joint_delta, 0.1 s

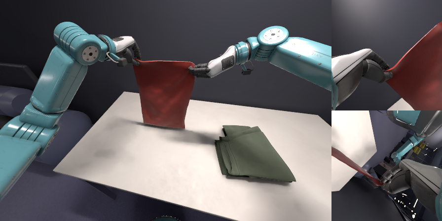R joints 105 47 -86 83 -31 56 34, 574 -110 1216, 68 66 -33, -73 66 -18, 0, tips 11 40 124, 21 52 125, 4 56 125. L joints 73 28 -35 105 35 -73 31, 622 118 1231, 54 -22 -81, -77 26 -58, 1, tips 16 -40 123, 20 -56 125, 4 -56 125. Torso joints 325. Base. Head 0 42. Camera 145 0 1388, 74 0 -67, 0 -100 0

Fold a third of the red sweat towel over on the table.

R484527496561495481504500t506519492i499490496m501492497 L487519504538533453512499t501485494i500513495m500505498 T499 B500500500
